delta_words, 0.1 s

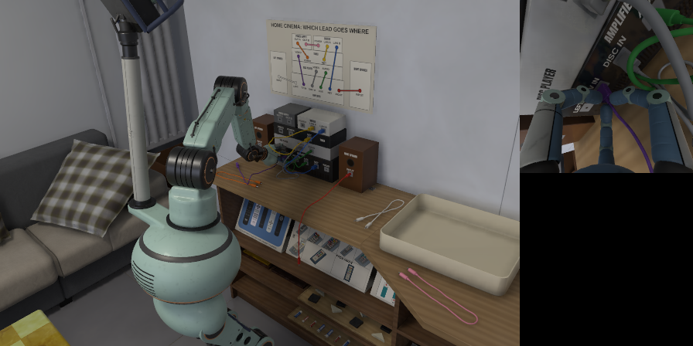R 45 861 1828, 60 48 64, -30 88 -38, 12, tips 0 -15 133, 12 7 132, -12 7 132. Base. Camera 923, -3 45 89, 100 7 0

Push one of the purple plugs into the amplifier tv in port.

R left 6 up 7 near 5 ccw 1 open 17t500495500i510505499m493504499 B500500500
